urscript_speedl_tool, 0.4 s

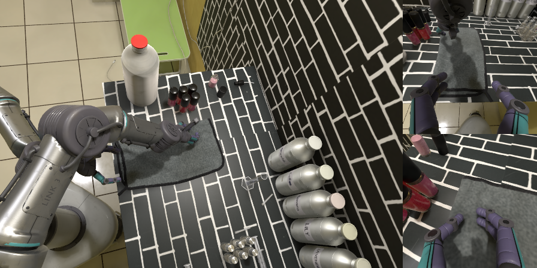R 106 718 269, 52 76 39, 62 -2 -78, 17, tips 0 -15 96, 8 14 97, -8 14 97. L -90 647 143, 77 62 14, 17 0 -98, 60, tips 0 36 96, 8 -35 97, -8 -35 97. Camera 1545, 18 92 34, 98 -19 0

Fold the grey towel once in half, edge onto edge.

speedl(in_tool([-0.021, 0.111, -0.055, -0.16, -0.05, 0.31]), a=5) # right
rq_move(255) # right
set_thumb([0.000, 0.057, -0.035]) # right
set_index([0.000, -0.043, -0.022]) # right
set_middle([0.000, -0.045, -0.022]) # right
speedl(in_tool([0.000, 0.000, 0.000, 0.00, 0.00, 0.00]), a=5) # left
rq_move(70) # left
set_thumb([0.000, 0.000, 0.000]) # left
set_index([0.000, 0.000, 0.000]) # left
set_middle([0.000, 0.000, 0.000]) # left
